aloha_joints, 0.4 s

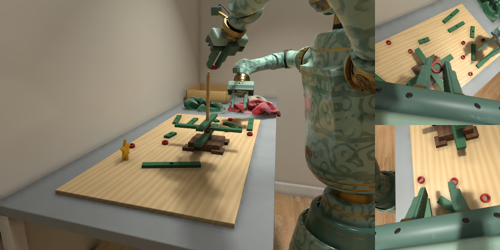R joints 93 92 -89 133 -79 61 -68, 378 -249 112, 11 67 -73, 98 -18 -1, 40. L joints 149 33 -113 119 -86 44 18, 481 3 301, 39 -57 -72, -83 -55 -1, 21. Torso joints 227. Base. Camera 467 888 341, 11 -96 -26, -99 -11 0
[2.608, 0.578, -1.970, 2.079, -1.500, 0.762, 0.312, 0.20, 1.629, 1.604, -1.559, 2.314, -1.382, 1.066, -1.194, 0.36, 0.227, 0.000, 0.000, 0.000]

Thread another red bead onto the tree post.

[2.606, 0.576, -1.970, 2.077, -1.499, 0.763, 0.310, 0.00, 1.634, 1.855, -1.671, 2.240, -1.283, 1.214, -1.633, 0.36, 0.227, 0.000, 0.000, 0.000]
